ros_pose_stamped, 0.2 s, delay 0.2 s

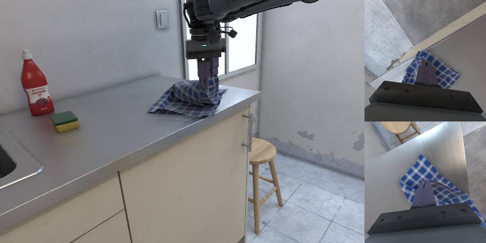R 378 -29 997, -1 0 -100, -97 25 1, 3. L 250 193 1019, 0 0 -100, 69 73 0, 2. Base. Camera -216 774 1203, 65 -66 -38, -73 -68 -7
right_pose: {position: {x: 0.3785, y: -0.0289, z: 0.9973}, orientation: {x: 0.614, y: -0.789, z: -0.003, w: 0.003}}
right_gripper: {position: 0.0029}
left_pose: {position: {x: 0.2495, y: 0.1934, z: 1.0185}, orientation: {x: -0.370, y: -0.929, z: -0.001, w: 0.002}}
left_gripper: {position: 0.0024}
base: {forward: 0.0000, left: 0.0000, turn_left: 0.000}

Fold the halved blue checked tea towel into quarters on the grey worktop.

right_pose: {position: {x: 0.3909, y: -0.0393, z: 0.9993}, orientation: {x: 0.724, y: -0.689, z: -0.002, w: 0.002}}
right_gripper: {position: 0.0050}
left_pose: {position: {x: 0.2153, y: 0.2035, z: 1.0156}, orientation: {x: -0.374, y: -0.927, z: -0.001, w: 0.002}}
left_gripper: {position: 0.0000}
